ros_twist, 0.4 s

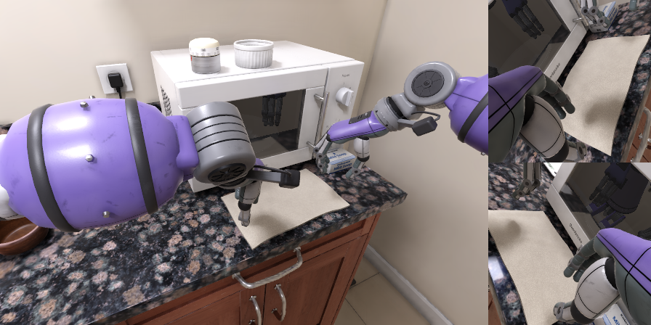R 486 -405 93, 2 1 -100, 80 60 2, 38, tips 15 21 124, 21 73 125, 4 75 125, -13 76 121. L 473 -187 82, 1 0 -100, -79 61 -1, 43, tips 15 -18 124, 21 -76 125, 4 -76 125, -12 -76 122. Camera 170 -37 413, 75 -35 -56, -42 -91 0

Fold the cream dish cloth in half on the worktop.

right_twist: {linear: {x: -0.001, y: -0.005, z: -0.075}, angular: {x: -0.02, y: 0.03, z: 0.10}}
right_gripper: {position: 0.042}
right_thumb: {thumb_x: 0.000, thumb_y: 0.000, thumb_z: 0.000}
right_index: {index_x: 0.000, index_y: 0.000, index_z: 0.000}
right_middle: {middle_x: 0.000, middle_y: 0.000, middle_z: 0.000}
right_ring: {ring_x: 0.000, ring_y: 0.000, ring_z: 0.000}
left_twist: {linear: {x: 0.002, y: -0.043, z: -0.049}, angular: {x: 0.01, y: 0.02, z: -0.09}}
left_gripper: {position: 0.043}
left_thumb: {thumb_x: 0.000, thumb_y: 0.000, thumb_z: 0.000}
left_index: {index_x: 0.000, index_y: 0.000, index_z: 0.000}
left_middle: {middle_x: 0.000, middle_y: 0.000, middle_z: 0.000}
left_ring: {ring_x: 0.000, ring_y: 0.000, ring_z: 0.000}
